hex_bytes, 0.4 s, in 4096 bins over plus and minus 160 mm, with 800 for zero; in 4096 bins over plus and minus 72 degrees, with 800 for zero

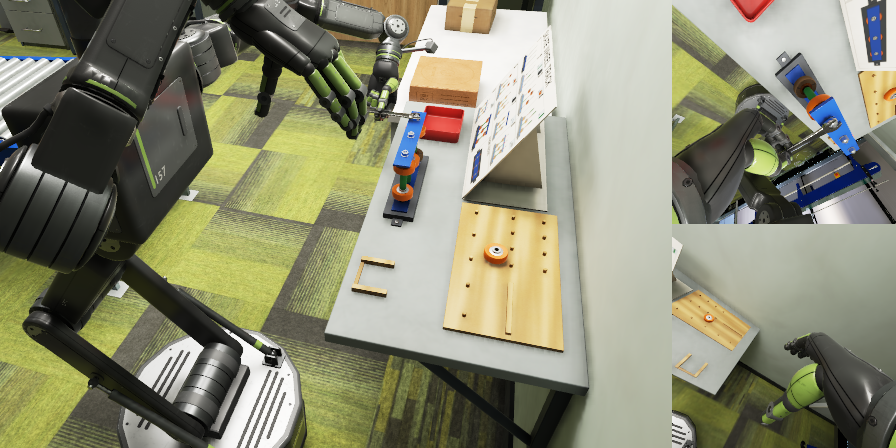R -42 317 551, 0 100 0, 96 0 -26, 96, tips 15 -12 123, 21 106 124, 4 106 125, -13 107 122, -28 104 102. L 89 647 1125, -28 8 -96, -2 -100 -8, 0, tips 14 -40 123, 22 -53 125, 5 -54 124, -11 -43 56, -22 -42 51. Base. Camera 1599, -2 67 75, 100 3 0

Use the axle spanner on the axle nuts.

7F180080280080080000080080080080080080080080080080080080080080080081681893E8019C57DDFFF800800800800800800800800800800800800800800800800800800
